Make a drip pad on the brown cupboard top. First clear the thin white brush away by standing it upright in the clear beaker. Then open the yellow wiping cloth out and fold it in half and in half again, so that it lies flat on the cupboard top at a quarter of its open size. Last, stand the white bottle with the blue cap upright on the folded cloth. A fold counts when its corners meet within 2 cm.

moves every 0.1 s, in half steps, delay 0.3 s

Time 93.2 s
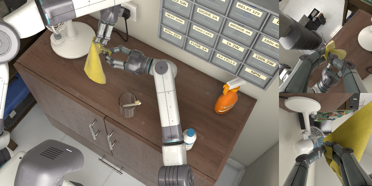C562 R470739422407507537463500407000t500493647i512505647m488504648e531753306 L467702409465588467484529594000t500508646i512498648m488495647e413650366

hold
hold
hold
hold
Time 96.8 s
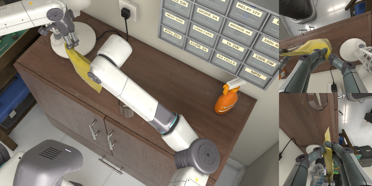C562 R466728394480594526434506425000t500493646i512505647m488503648e538712317 L438720419507600500435505576000t500508646i512497648m488495647e349676371

R498492490e483474504 Le496516499
hold
R503496497
hold
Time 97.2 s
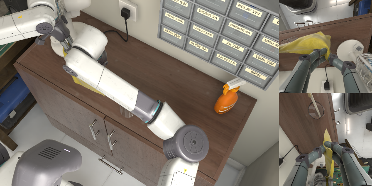C562 R464725391496598518432511428000t500493646i512505647m488504648e532703319 L435724418512599507428504570000t500508646i512496648m488495647e344682370

hold
hold
hold
hold
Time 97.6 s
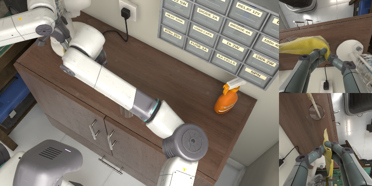C562 R464725391497598518431511428000t500493646i512505647m488504648e532702319 L435724418512599507428503569000t500508646i512496648m488495647e344683370

hold
hold
hold
hold
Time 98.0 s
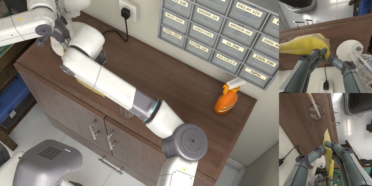C562 R463725391497598518431511428000t500493646i512505647m488504648e532702319 L435724418512599507428503569000t500508646i512496648m488495647e344683370

hold
hold
hold
hold
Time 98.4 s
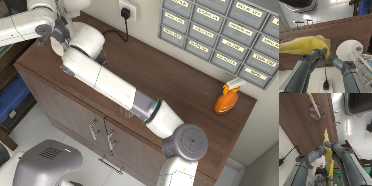C562 R463725391497598518431511428000t500493646i512505647m488504648e532702319 L435724418512599507428503569000t500508646i512496648m488495647e344683370

hold
hold
hold
hold
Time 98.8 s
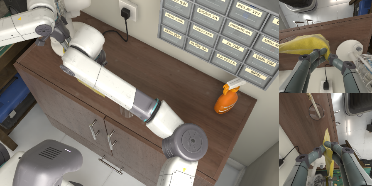C562 R463725391497598518431511428000t500493646i512505647m488504648e532702319 L435724418512599507428503569000t500508646i512496648m488495647e344683370

hold
hold
hold
hold
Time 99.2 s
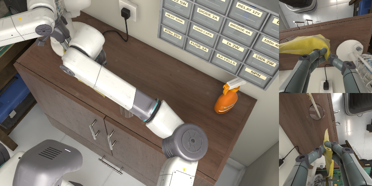C562 R463725391497598518431511428000t500493646i512505647m488504648e532702319 L435724418512599507428503569000t500508646i512496648m488495647e344683370

hold
hold
hold
hold
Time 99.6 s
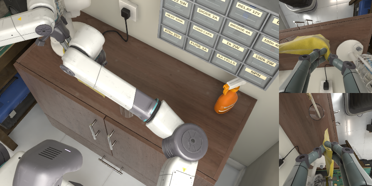C562 R463725391497598518431511428000t500493646i512505647m488504648e532702319 L435724418512599507428503569000t500508646i512496648m488495647e344683370

hold
hold
hold
hold
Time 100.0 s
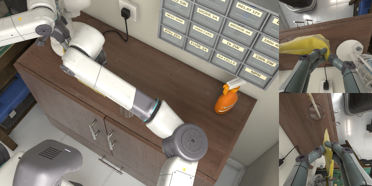C562 R463725391497598518431511428000t500493646i512505647m488504648e532702319 L435724418512599507428503569000t500508646i512496648m488495647e344683370

hold
hold
hold
hold
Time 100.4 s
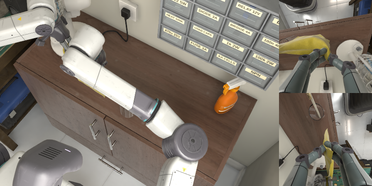C562 R463725391497598518431511428000t500493646i512505647m488504648e532702319 L435724418512599507428503569000t500508646i512496648m488495647e344683370

hold
hold
hold
hold
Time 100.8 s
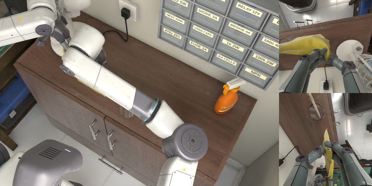C562 R463725391497598518431511428000t500493646i512505647m488504648e532702319 L435724418512599507428503569000t500508646i512496648m488495647e344683370

hold
hold
R487508481497500503500e505490497 L483508483497500503500e493518502
R471522464495500506500e512474495 L466520465493500508500e480532496
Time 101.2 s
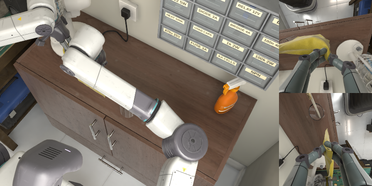C562 R463725391497598518431511428000t500493646i512505647m488504648e532702319 L435724418512599507428503569000t500508646i512496648m488495647e344683370

R454534446493500508500e514480493 L450534448491500511500e469540487
R446546437492500509500e507508498 L443544440489502512500e465542480
R448562438492500509500 L446560443488502511500e466542478
R460580452493500508500 L457578455489500509500
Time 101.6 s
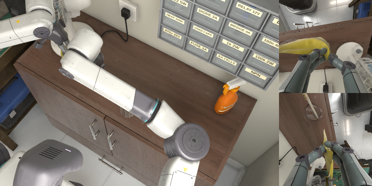C562 R459729387496599515431508428000t500493646i512505647m488504648e533698318 L431728414509599505428503569000t500508646i512495648m488495647e340689368

R483594477 L480592477496500505500
R506594502 L502596501503500500500
R527588524503498500500 L523588523507502495500
R542574537505498497500 L538574538511502491500
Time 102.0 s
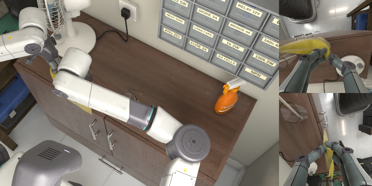C562 R449743376491599511431502428000t500493646i512505647m488504648e534706318 L421742404503600498427504569000t500508646i512495648m488495647e333698363

R550566546505500497500 L546564548512502489500
R552560550505500497500 L549560550513500488500
R553556552507500495500 L552554553515500486500
R556550554507500495500 L553550554516500488500
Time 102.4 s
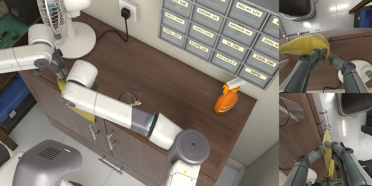C562 R455760382493599512431504428000t500493646i512505647m488504648e537713317 L427759410508600503428504569000t500508646i512495648m488495647e336699367

R554538550507500495500 L550538552514502491500
R553530549 L547530549511502491500
R551524547507500498500 L547522549511500491500
R551520547505500497500 L548520552511500491500
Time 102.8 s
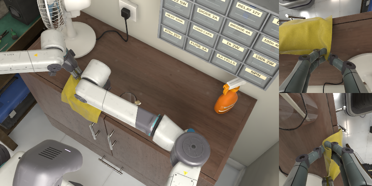C562 R465771392496599515431508428000t500493646i512505647m488504648e537716317 L436769420515598511428504569000t500508646i512495648m488495647e341699371

R551518547505498497500 L548518552511500491500e550492531
R552518550505498497500 L549518553511500491500
R553520549505500497500 L550518552512500492500
R551518547505500497500 L547518549511500491500
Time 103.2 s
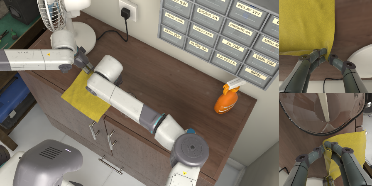C562 R476777405499598518431513428000t500493646i512505647m488504648e536718317 L448776432522596518428504570000t500508646i512495648m488495647e351698379

R542516540 L540514543509500492500
R533512532504500498500 L529510533507500495500
R521506516 L518504519
R510500504
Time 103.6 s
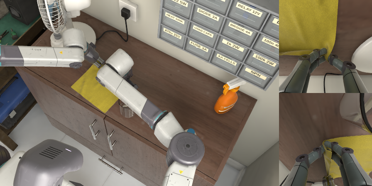C562 R487781415501598521432516429000t500493646i512505647m488504648e532720318 L458780442529593524428504570000t500508646i512495648m488495647e360698383

L500496500503500500500
hold
hold
hold
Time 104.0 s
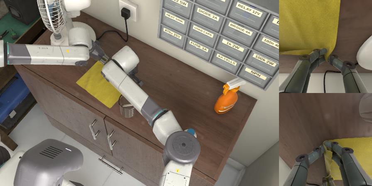C562 R490782419502598522432517429000t500493646i512505647m488504648e531720318 L461781446530592526429503570000t500508646i512495648m488495647e363699384

hold
hold
hold
hold
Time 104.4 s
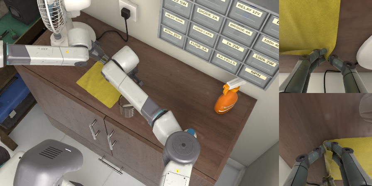C562 R490782419502598522432517429000t500493646i512505647m488504648e531720318 L461781446530591527429503570000t500508646i512495648m488495647e362699384

hold
hold
hold
hold
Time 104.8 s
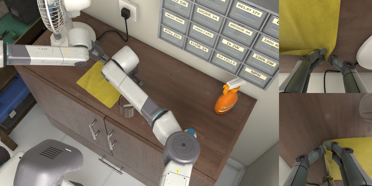C562 R490782419502598522432517429000t500493646i512505647m488504648e531720318 L461781446530591527429503570000t500508646i512495648m488495647e362699384

hold
hold
hold
hold
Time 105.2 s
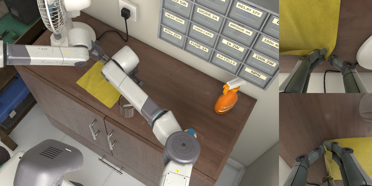C562 R490782419502598522432517429000t500493646i512505647m488504648e531720318 L461781446530591527429503570000t500508646i512495648m488495647e362699384

hold
hold
hold
hold
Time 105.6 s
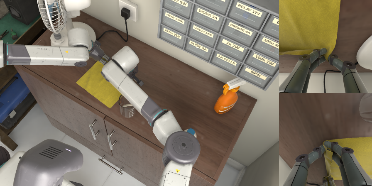C562 R490782419502598522432517429000t500493646i512505647m488504648e531720318 L461781446530591527429503570000t500508646i512495648m488495647e362699384

hold
hold
hold
hold
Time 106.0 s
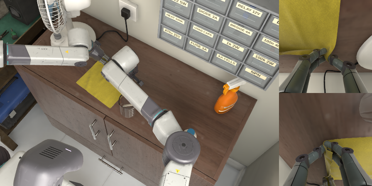C562 R490782419502598522432517429000t500493646i512505647m488504648e531720318 L461781446530591527429503570000t500508646i512495648m488495647e362699384

hold
hold
hold
hold
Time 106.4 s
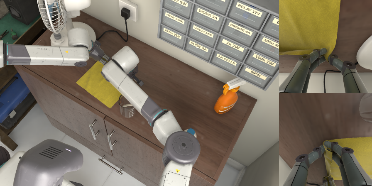C562 R490782419502598522432517429000t500493646i512505647m488504648e531720318 L461781446530591527429503570000t500508646i512495648m488495647e362699384

hold
hold
hold
hold
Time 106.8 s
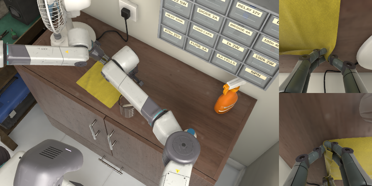C562 R490782419502598522432517429000t500493646i512504647m488504648e531720318 L461781446530591527429503570000t500508646i512495648m488495647e362699384

hold
hold
hold
hold
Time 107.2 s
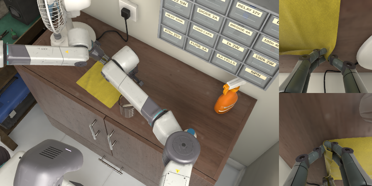C562 R490782419502598522432517429000t500493646i512504647m488504648e531720318 L461781446530591527429503570000t500508646i512495648m488495647e362699384

hold
R500492494501498498500 L495492496500508506500
R496486489500496497500 L494486492501518511500
R493478486500494497500 L492478488502528515500e513484503
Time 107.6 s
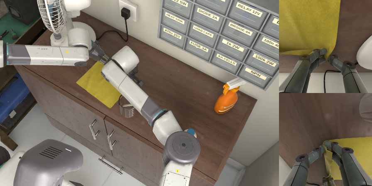C562 R490782419502598522432517429000t500493646i512504647m488504648e531720318 L461781446530591527429503570000t500508646i512495648m488495647e362699384

R490472484500492494500 L492472482501536520500e516476503
R490468481498492493500 L489466480502544523500
R487468478498492493500 L487466475502550525500
R486474477498494493500 L484474473503556524500
